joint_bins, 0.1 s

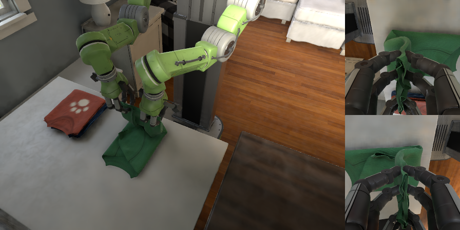R joints -15 -12 61 60 131 147 -42, 453 -56 896, -12 14 -98, -99 -3 12, 0, tips 18 -8 144, 18 7 145, -18 9 145, -18 -7 144. L joints -14 -12 56 65 128 151 -43, 449 64 895, -12 -14 -98, 99 3 -13, 0, tips 18 8 145, 18 -8 145, -18 -10 146, -18 7 144. Torso joints 747. Base. Camera 847 356 1490, -57 -31 -76, -48 88 0

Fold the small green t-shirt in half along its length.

128 128 128 128 128 128 128 0 128 128 128 128 128 128 128 128 128 128 128 128 128 128 128 128 128 128 128 0 128 128 128 128 128 128 128 128 128 128 128 128 128 128 128 128
